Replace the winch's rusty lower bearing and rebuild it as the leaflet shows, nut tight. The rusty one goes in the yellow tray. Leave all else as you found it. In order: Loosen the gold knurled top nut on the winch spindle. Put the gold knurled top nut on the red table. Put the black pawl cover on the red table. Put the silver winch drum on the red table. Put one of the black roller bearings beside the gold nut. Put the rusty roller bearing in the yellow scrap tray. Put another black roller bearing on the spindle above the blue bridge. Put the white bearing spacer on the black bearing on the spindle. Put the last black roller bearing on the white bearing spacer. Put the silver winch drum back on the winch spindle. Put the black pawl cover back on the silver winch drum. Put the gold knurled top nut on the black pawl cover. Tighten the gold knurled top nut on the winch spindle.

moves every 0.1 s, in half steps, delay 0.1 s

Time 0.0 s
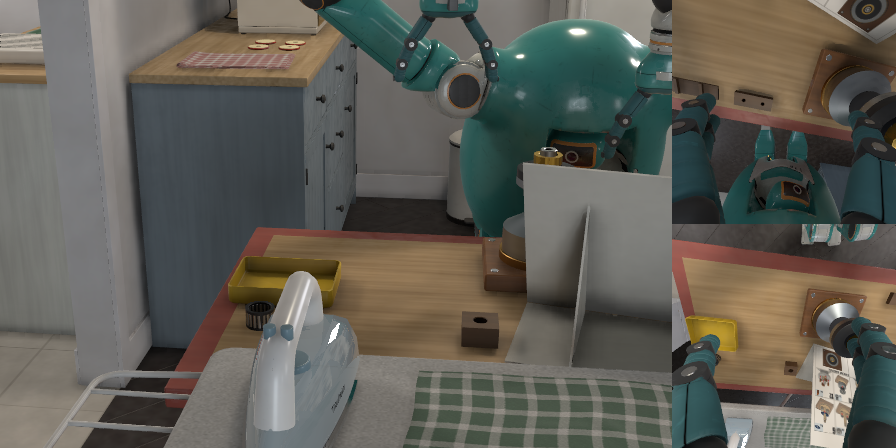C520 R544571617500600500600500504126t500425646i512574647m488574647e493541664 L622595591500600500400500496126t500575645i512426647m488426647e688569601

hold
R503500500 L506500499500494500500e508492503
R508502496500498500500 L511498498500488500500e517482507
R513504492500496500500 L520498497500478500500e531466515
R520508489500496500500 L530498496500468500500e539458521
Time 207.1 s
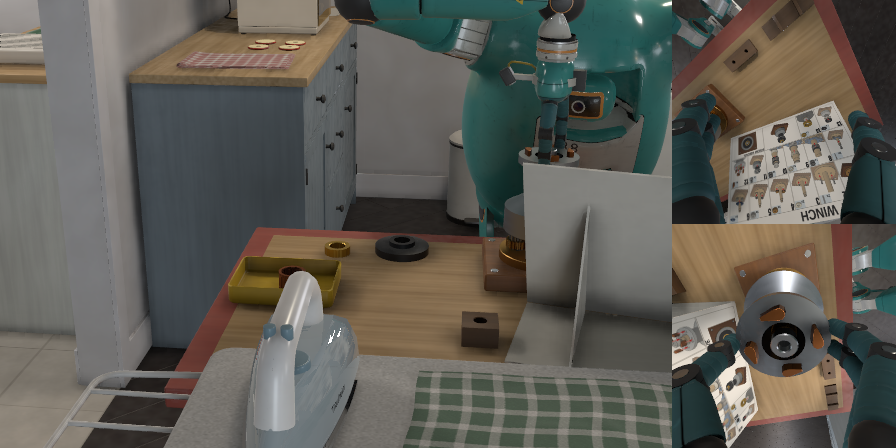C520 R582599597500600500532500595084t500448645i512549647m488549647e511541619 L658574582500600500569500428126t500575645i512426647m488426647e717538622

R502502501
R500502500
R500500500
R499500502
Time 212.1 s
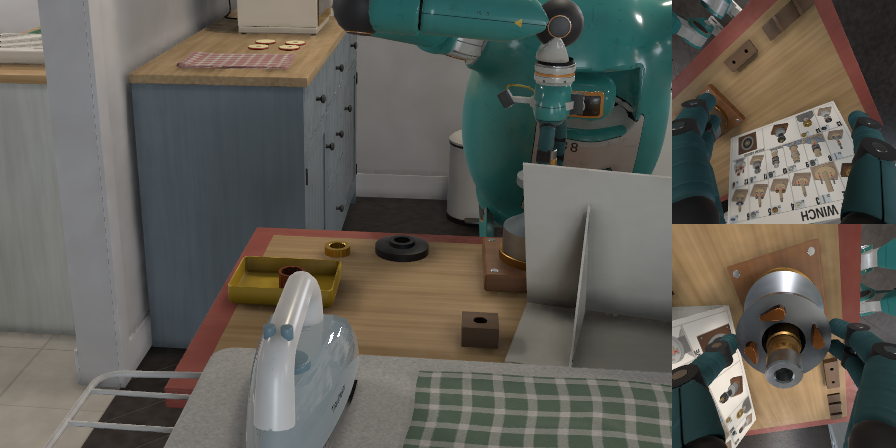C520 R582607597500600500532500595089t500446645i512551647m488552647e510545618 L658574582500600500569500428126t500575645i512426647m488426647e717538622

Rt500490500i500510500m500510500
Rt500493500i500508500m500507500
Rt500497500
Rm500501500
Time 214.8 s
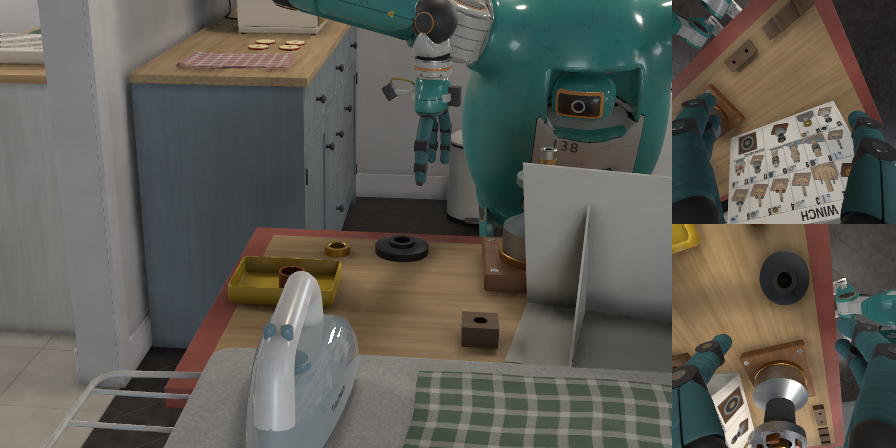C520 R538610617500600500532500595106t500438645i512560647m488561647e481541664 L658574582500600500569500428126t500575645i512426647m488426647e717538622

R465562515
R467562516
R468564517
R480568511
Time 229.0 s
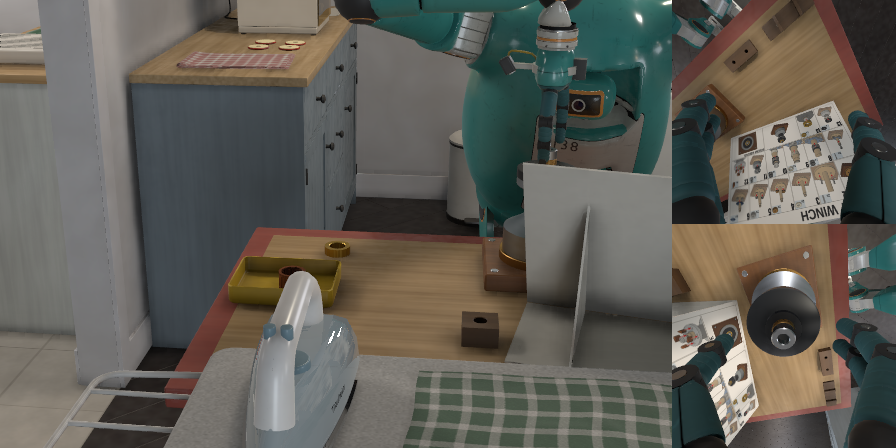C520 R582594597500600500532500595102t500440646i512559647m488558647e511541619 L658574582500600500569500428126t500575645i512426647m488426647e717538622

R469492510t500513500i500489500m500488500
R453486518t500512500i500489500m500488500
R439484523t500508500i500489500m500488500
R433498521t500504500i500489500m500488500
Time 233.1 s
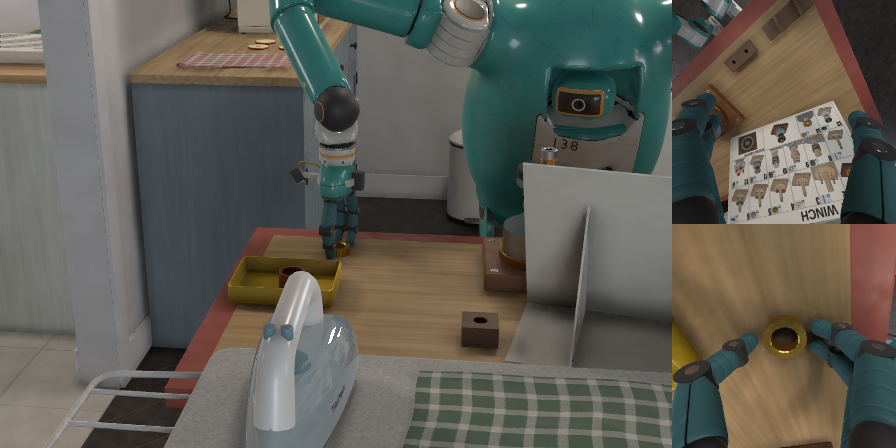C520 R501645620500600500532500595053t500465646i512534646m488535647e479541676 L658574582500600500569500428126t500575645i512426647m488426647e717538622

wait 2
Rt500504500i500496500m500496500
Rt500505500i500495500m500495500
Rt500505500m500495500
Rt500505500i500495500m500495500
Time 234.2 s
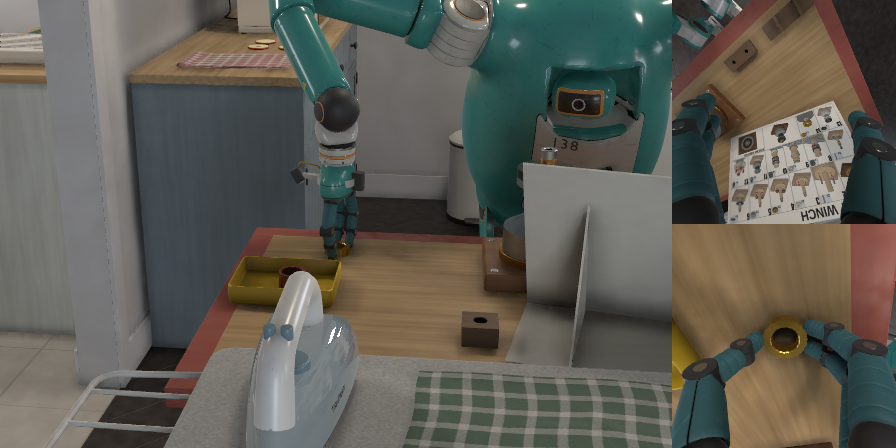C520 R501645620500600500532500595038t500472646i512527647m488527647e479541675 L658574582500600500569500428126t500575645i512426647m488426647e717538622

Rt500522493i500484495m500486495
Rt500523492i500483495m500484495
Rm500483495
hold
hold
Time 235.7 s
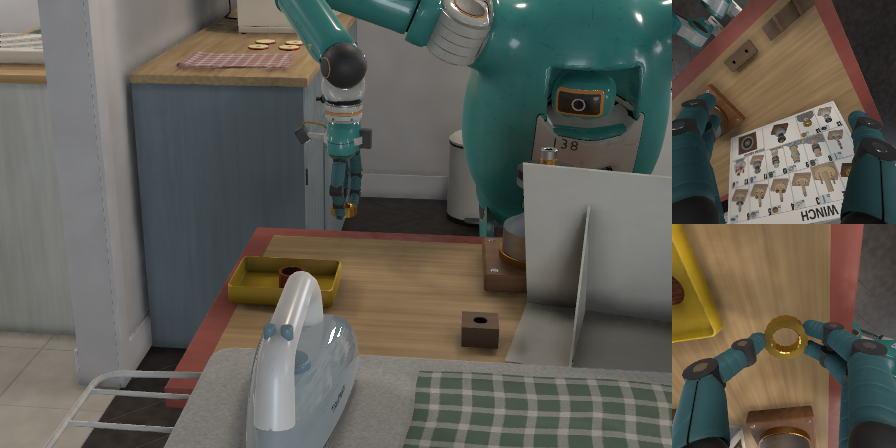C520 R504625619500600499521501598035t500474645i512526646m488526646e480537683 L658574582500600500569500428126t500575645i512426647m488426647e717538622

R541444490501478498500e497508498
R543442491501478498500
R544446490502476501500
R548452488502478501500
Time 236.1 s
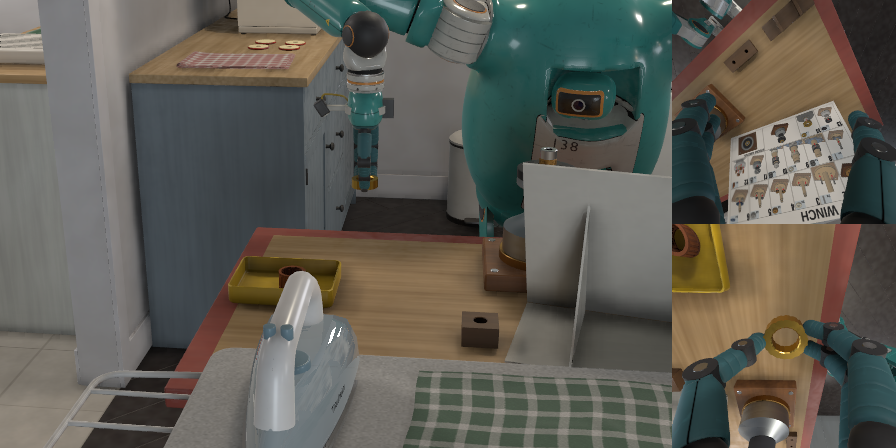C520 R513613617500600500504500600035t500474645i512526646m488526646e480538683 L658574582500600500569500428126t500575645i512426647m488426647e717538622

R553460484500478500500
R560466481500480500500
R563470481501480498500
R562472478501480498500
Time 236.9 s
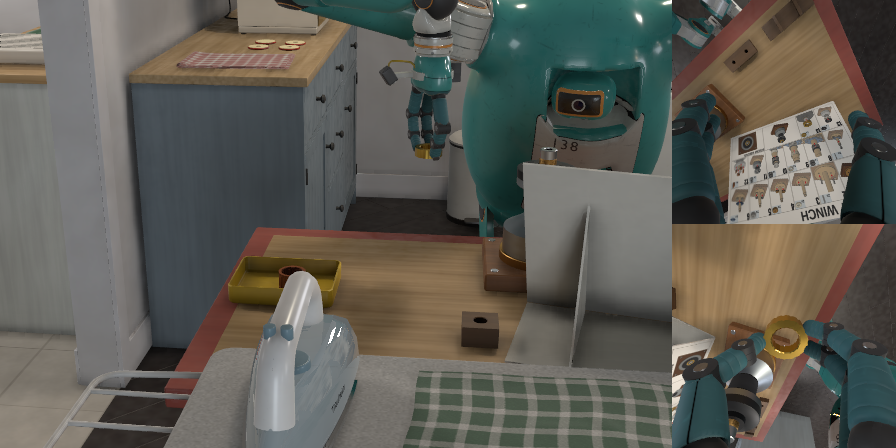C520 R539598609499600500471500596035t500474645i512526646m488526646e482540660 L658574582500600500569500428126t500575645i512426647m488426647e717538622

R563472481501480498500
R563470481500480497500e531492439
R564470482498480499500e534488441
R564472482500478500500
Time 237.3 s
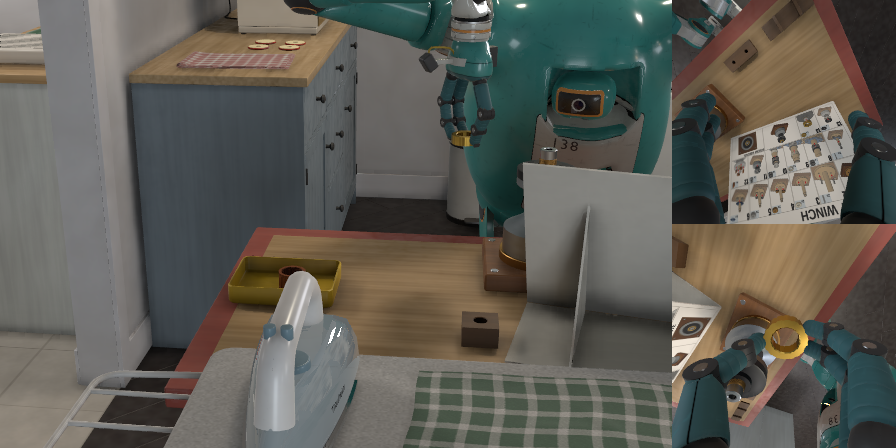C520 R553591605500600500457500590035t500474645i512526646m488526646e488540645 L658574582500600500569500428126t500575645i512426647m488426647e717538622

R563478481500476500500
R564480479500474500500
R567490481500472500500
R571500479498468499500
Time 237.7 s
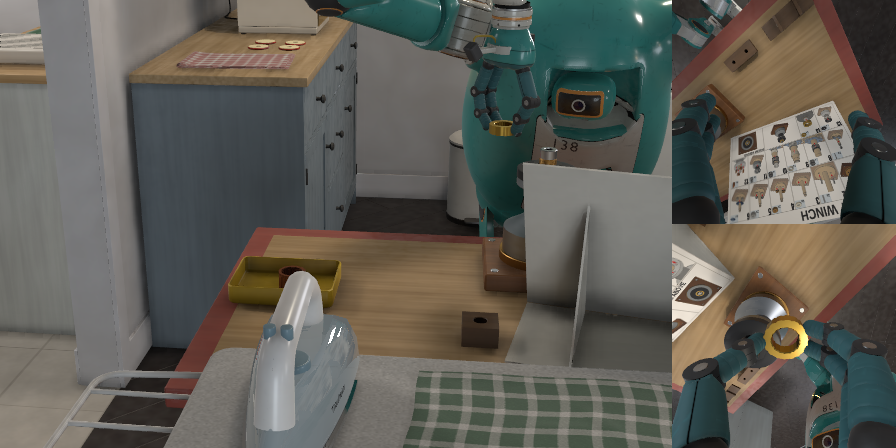C520 R567587601500600500441500581035t500474645i512526646m488526646e498539632 L658574582500600500569500428126t500575645i512426647m488426647e717538622

R569504478498468499500
R563508481500468500500e551500455
R540518489500476500500
R514526498498486499500
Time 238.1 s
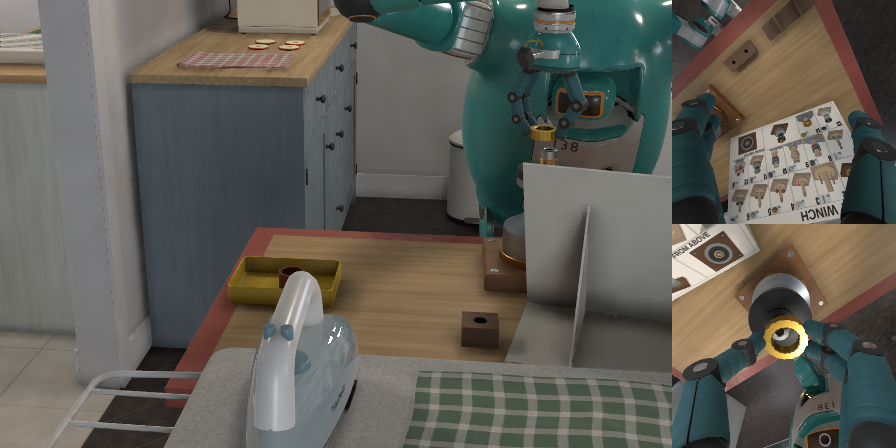C520 R582588597500600500423500564035t500474645i512526646m488526646e510540620 L658574582500600500569500428126t500575645i512426647m488426647e717538622

R500520500498492499500
hold
R500500500
hold
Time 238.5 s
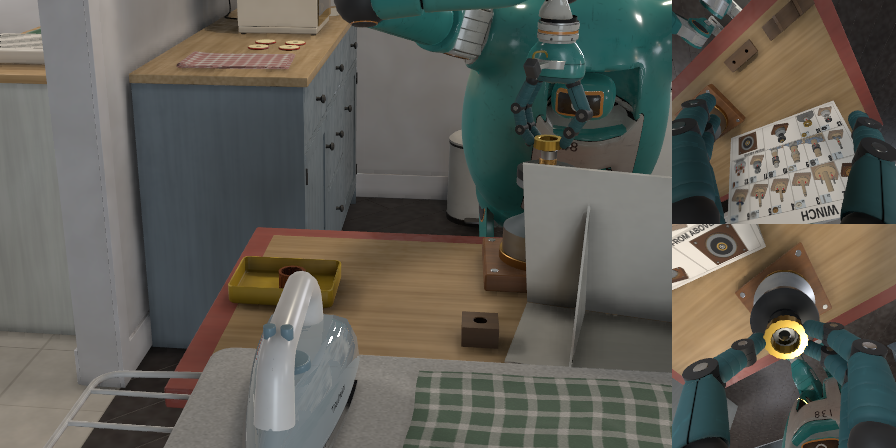C520 R582592597500600499420500560035t500474645i512526646m488526646e511542619 L658574582500600500569500428126t500575645i512426647m488426647e717538622

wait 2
R502500501
hold
R502502501
R500504503
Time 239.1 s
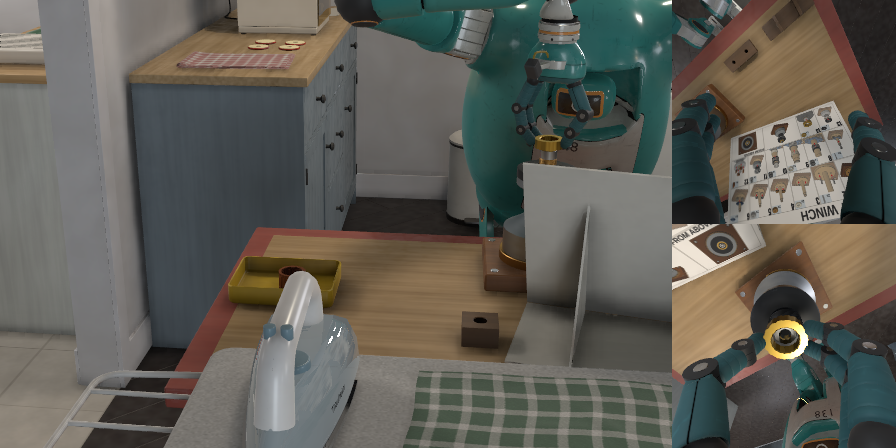C520 R582592597500600499420500560035t500474645i512526646m488526646e511542618 L658574582500600500569500428126t500575645i512426647m488426647e717538622

R502504504
R500502503
R500502500
R500504500
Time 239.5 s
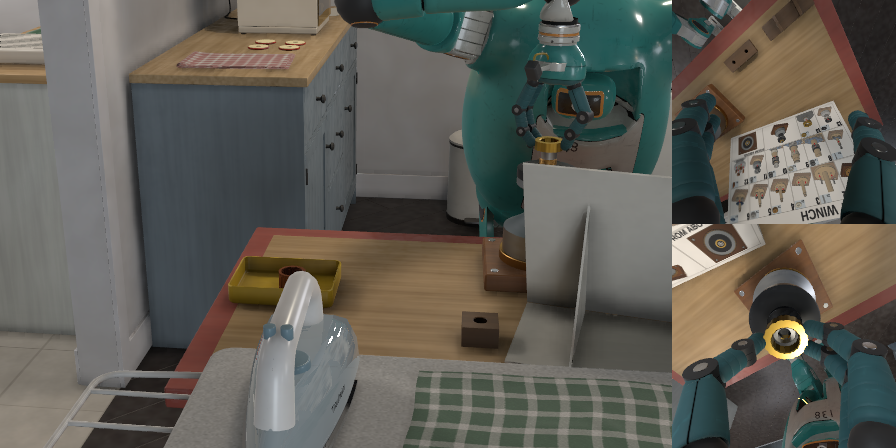C520 R583593597500600499420500560035t500474645i512526646m488526646e511542618 L658574582500600500569500428126t500575645i512426647m488426647e717538622

R500504500
R500504500
R499504502
hold
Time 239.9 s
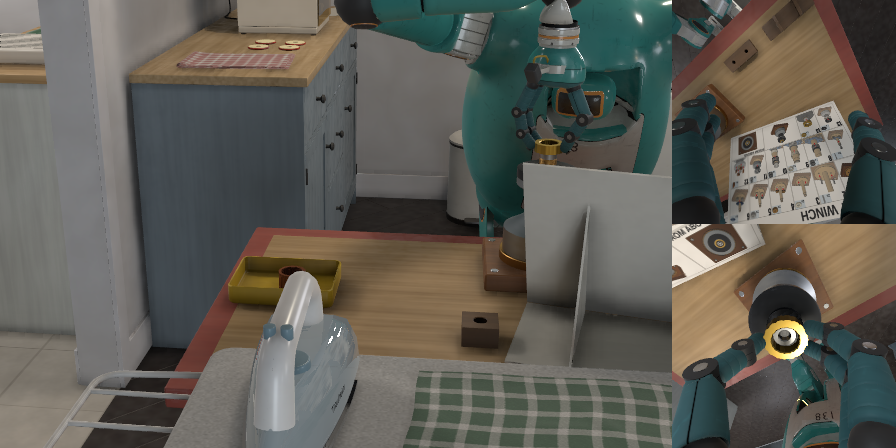C520 R583594597500600499420500560035t500474645i512526646m488526646e511542618 L658574582500600500569500428126t500575645i512426647m488426647e717538622

R500504500
R500504500
R500504500
R500504500t500521493i500482494
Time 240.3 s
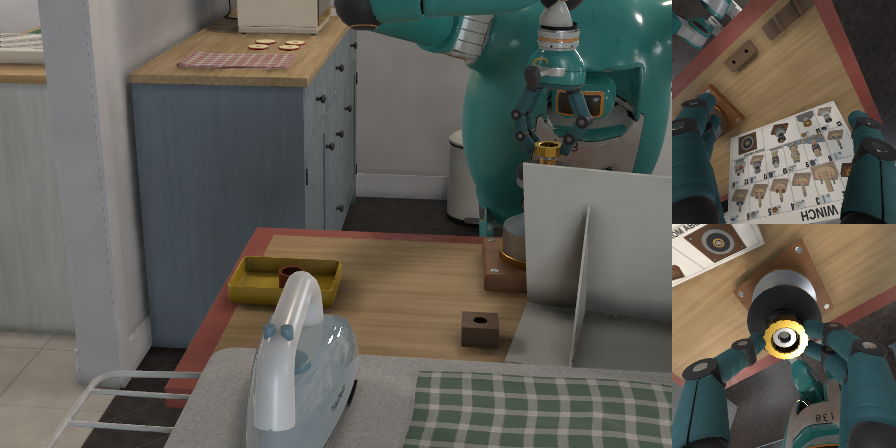C520 R583594597500600499420500560035t500474645i512526646m488526646e511543618 L658574582500600500569500428126t500575645i512426647m488426647e717538622

R500504500
R500504500
R500504500
R500504500
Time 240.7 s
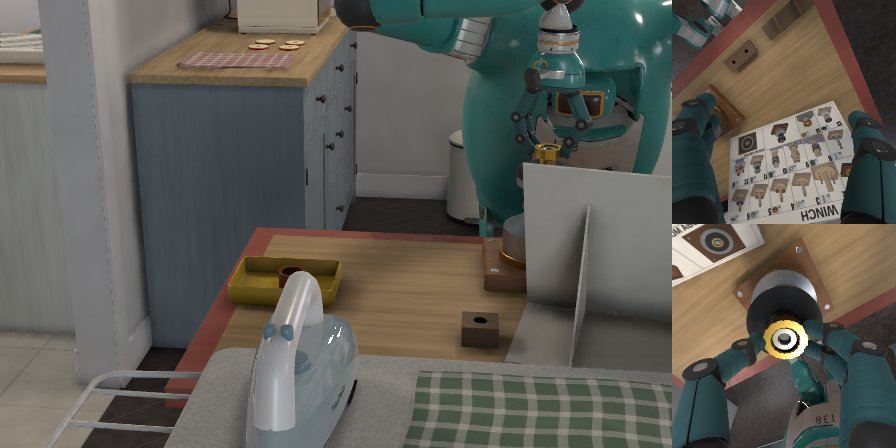C520 R582596597500600499420500560035t500474645i512526646m488526646e511543618 L658574582500600500569500428126t500575645i512426647m488426647e717538622

R500504500
hold
R500502500
R500504500
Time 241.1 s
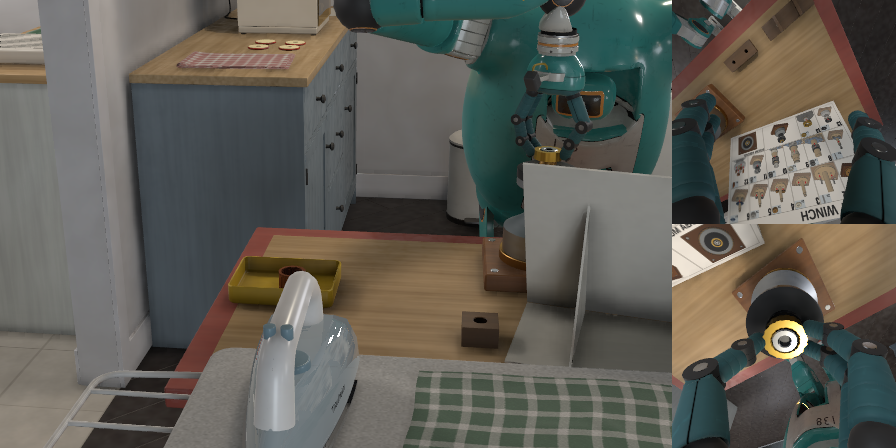C520 R582596597500600499420500560035t500474645i512526646m488525646e511544618 L658574582500600500569500428126t500575645i512426647m488426647e717538622

R502506501
hold
R500500500
hold
hold
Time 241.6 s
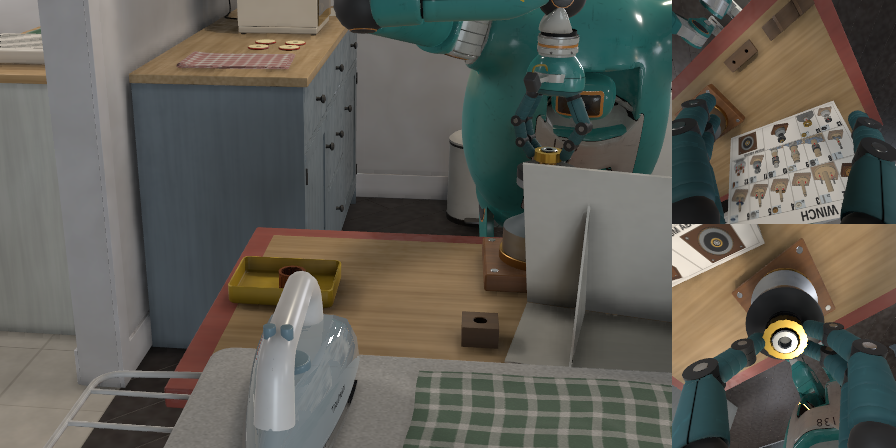C520 R582597597500600499420500560035t500474645i512526646m488525646e511544618 L658574582500600500569500428126t500575645i512426647m488426647e717538622

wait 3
R502500501500516500500
R500500500500532500500
R500502500500550500500
R500502500500564500500
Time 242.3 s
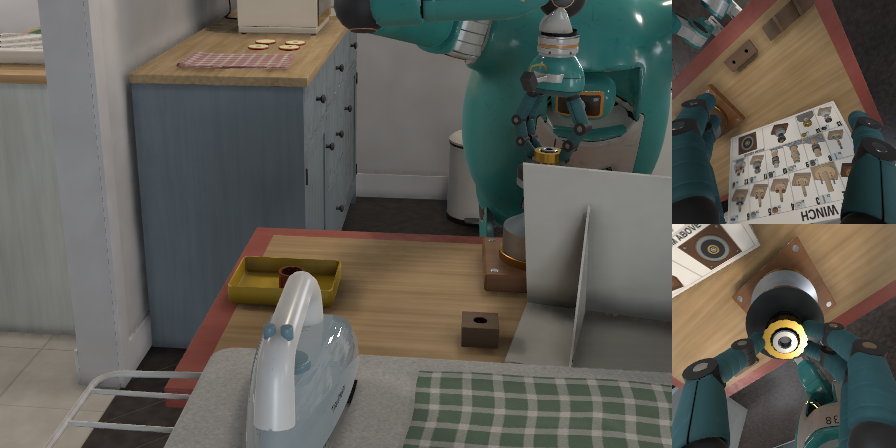C520 R582597597500600499428500569035t500474645i512526646m488525646e511544618 L658574582500600500569500428126t500575645i512426647m488426647e717538622

R500502500501570498500
R500502500501570498500e499488504
R500502500500572500500
R500502500500572500500
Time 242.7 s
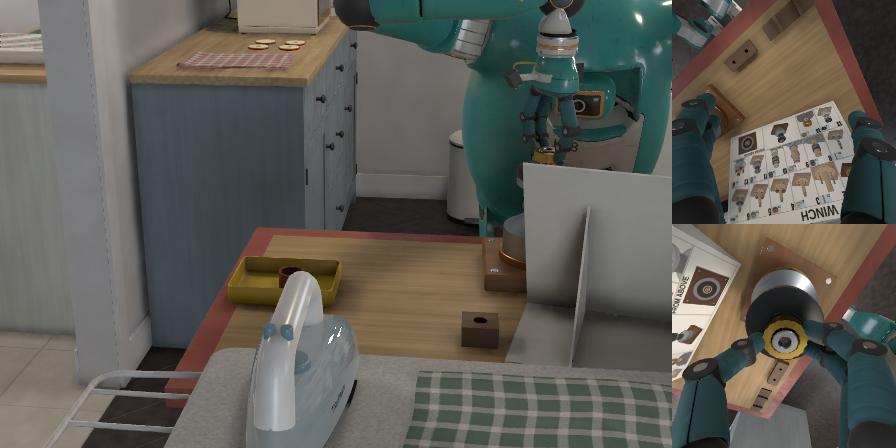C520 R582597597501600500471500596035t500474645i512526646m488525646e511542619 L658574582500600500569500428126t500575645i512426647m488426647e717538622

R500502500500570500500
R500502500500570500500
R500502500500572500500e502486504
R499502502500572500500
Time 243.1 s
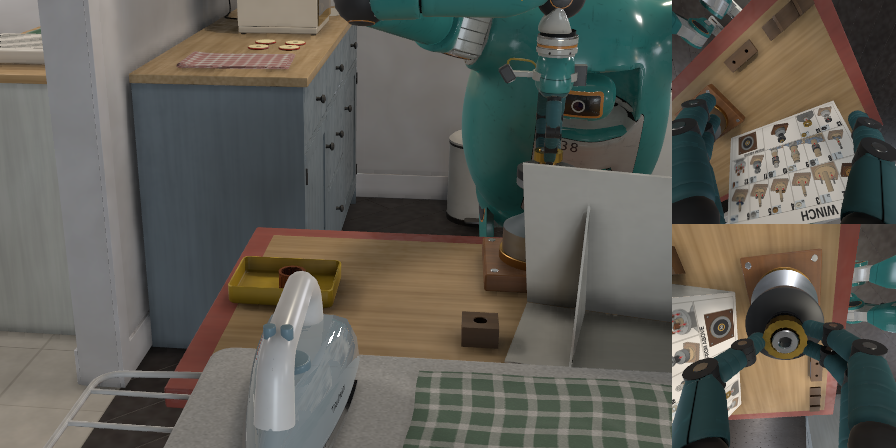C520 R582597597500600500523500597035t500474645i512526646m488525646e511541619 L658574582500600500569500428126t500575645i512426647m488426647e717538622

R499502502500570500500
R500502500502570501500
R500502500502570501500
R499502502500572500500e502488504
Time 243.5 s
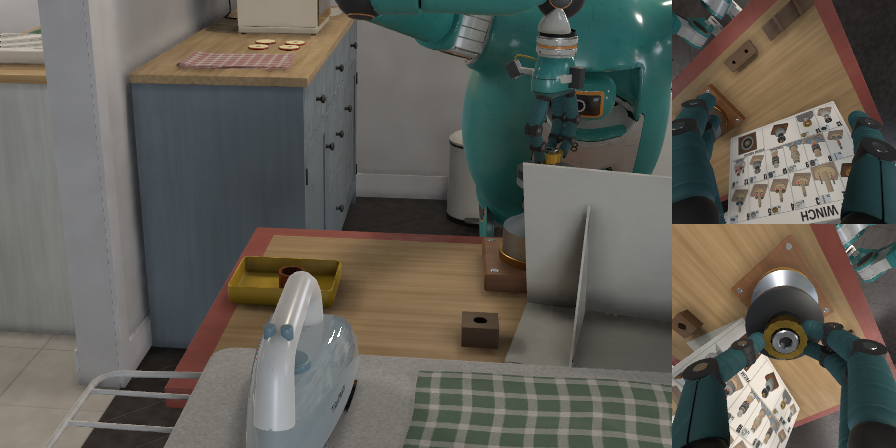C520 R582597597500600500570500571035t500474645i512525646m488525646e511539620 L658574582500600500570500428126t500575645i512426647m488426647e717538622

R499502502500572500500
R499502502500570500500
R499502502500570500500
R499502502500572500500
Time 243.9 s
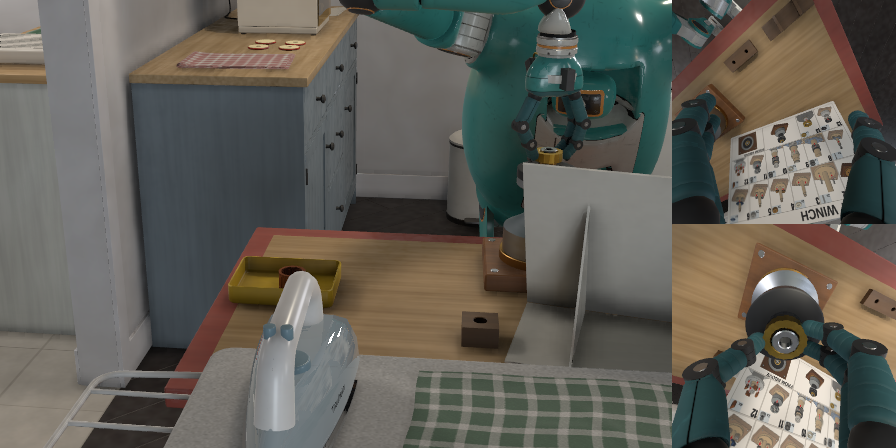C520 R582597597500600500597500525035t500474645i512525646m488525646e511537620 L658574582500600500570500428126t500575645i512426647m488426647e717538622

R499502502500572500500e500488503
R499502502500572500500
R499502502500570500500
R499502502500570500500
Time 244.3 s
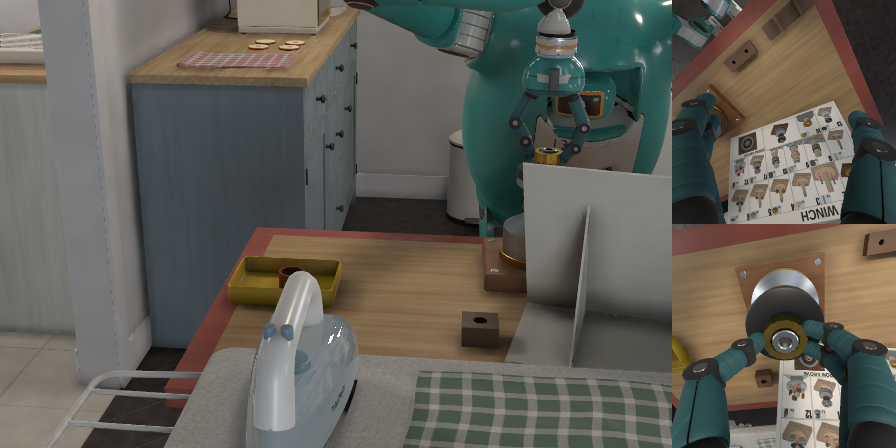C520 R582597597500600500596500472035t500474645i512526646m488525646e511535621 L658574582500600500569500428126t500575645i512426647m488426647e717538622

R499502502500572500500e501488506
R499502502500572500500
R499502502500572500500
R499502502500570500500
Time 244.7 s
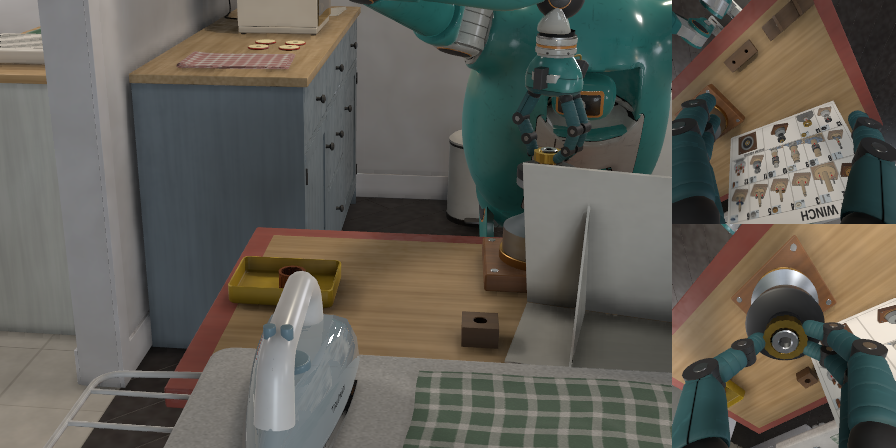C520 R582597597500600500568500427035t500474645i512526646m488525646e511533622 L658574582500600500569500428126t500575645i512426647m488426647e717538622

R500502500500570500500
R500502500501572498500e502490504
R500502500501572498500
R500502500500570500500
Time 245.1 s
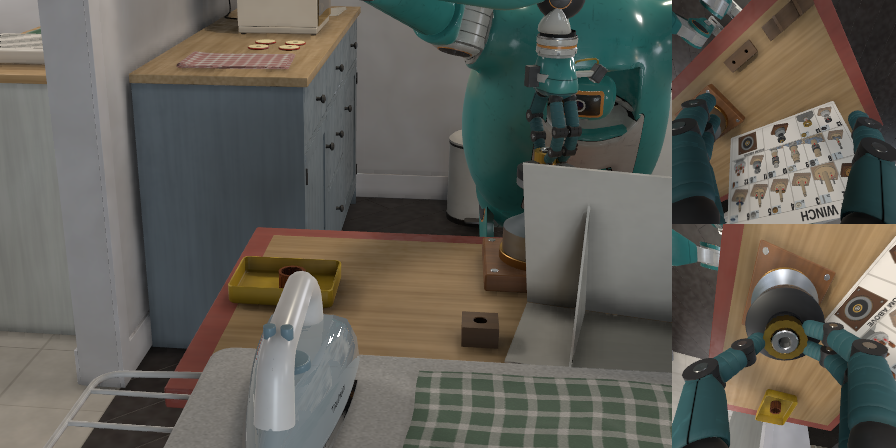C520 R582597597500600500521500402035t500474645i512526646m488525646e512531622 L658574582500600500569500428126t500575645i512426647m488426647e717538622

R500502500500570500500
R499504502500572500500e504486505
R499502502500572500500
R500502503500570500500
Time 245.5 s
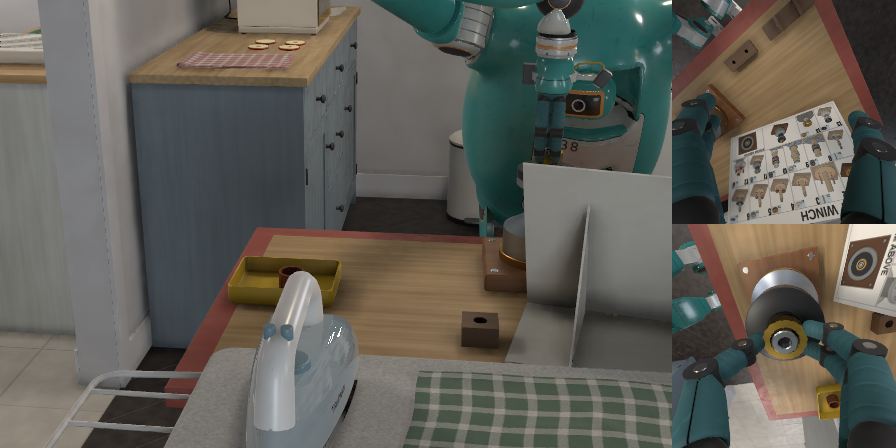C520 R582597597500600500468500405035t500474645i512526646m488525646e512529623 L658574582500600500569500428126t500575645i512426647m488426647e717538622

R500502503500572500500
R500502503500572500500
R500502503502570501500e509488501
R500502503502570501500
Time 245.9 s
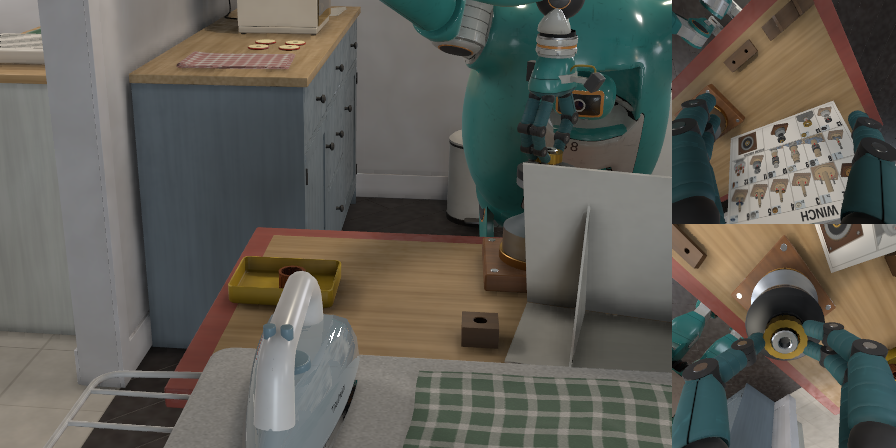C520 R582597597500600500424500435035t500474645i512526646m488525646e513527624 L658574582500600500569500428126t500575645i512426647m488426647e717538622

R500502503500570500500
R500502503500568500500
R500502503500556500500
R500502503500540500500e505490503
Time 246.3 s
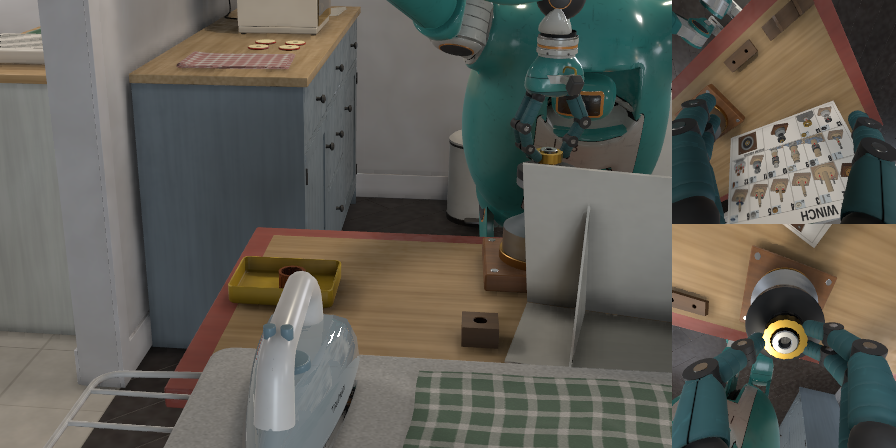C520 R582597597500600500402500482035t500474645i512526646m488525646e514525624 L658574582500600500569500428126t500575645i512426647m488426647e717538622

R499502502500522500500
hold
hold
hold
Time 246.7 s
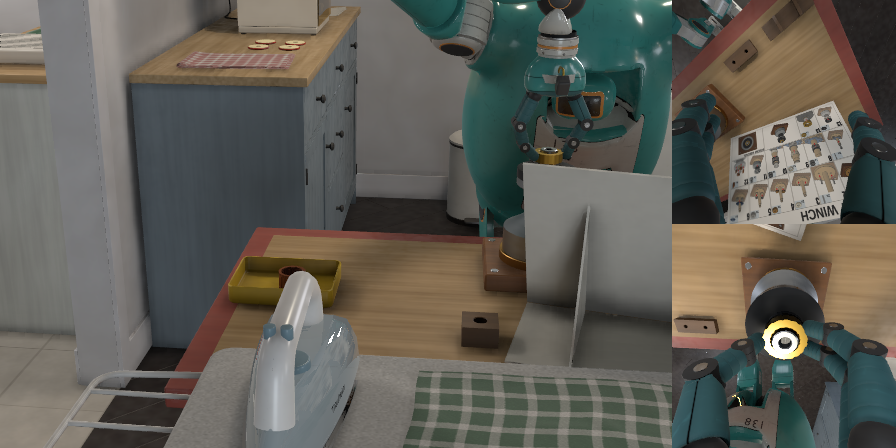C520 R582597597500600500400500502035t500474645i512526646m488525646e514524625 L658574582500600500569500428126t500575645i512426647m488426647e717538622

hold
R499504502t500511497i500491498m500492498
R497504500t500499500i500499500m500499500
Rt500499500i500501500m500501500
R498502499t500498500i500503500m500503500
R498502499t500498500i500504500m500504500
Rt500495500i500506500m500506500
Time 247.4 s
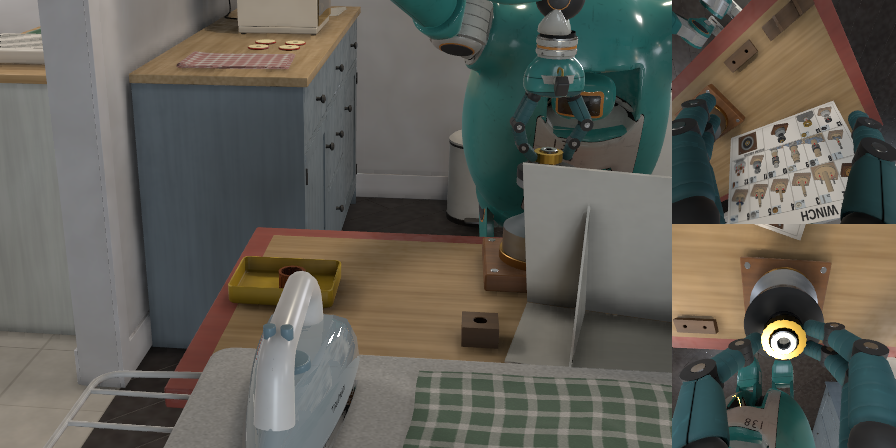C520 R582597597500600500400500502039t500471646i512527646m488527646e514524625 L658574582500600500569500428126t500575645i512426647m488426647e717538622

Rt500494499m500505500
Rt500496499m500504500
Rt500499500
hold
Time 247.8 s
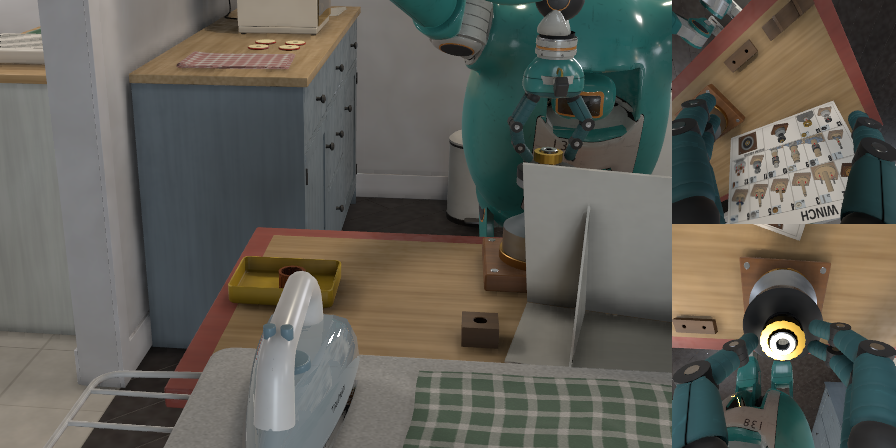C520 R582598597500600500400500502051t500465645i512533646m488533646e514524625 L658574582500600500569500428126t500575645i512426647m488426647e717538622

hold
R500500500500478500500
R500500500500452500500
R500500500500424500500
R500500500500404500500e495510497
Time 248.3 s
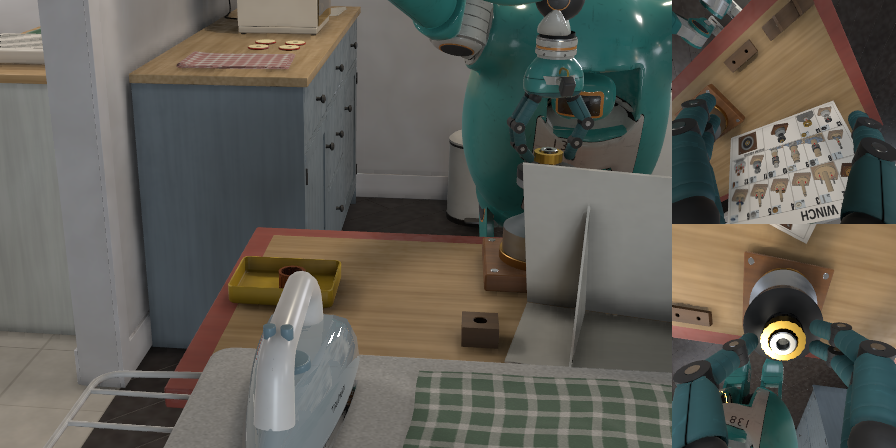C520 R582598597500600500401500484051t500465645i512533646m488533646e514525624 L658574582500600500569500428126t500575645i512426647m488426647e717538622

R500500500500394500500
R500500500500392500500
R500502500502392501500
R500500500500392500500e501510496
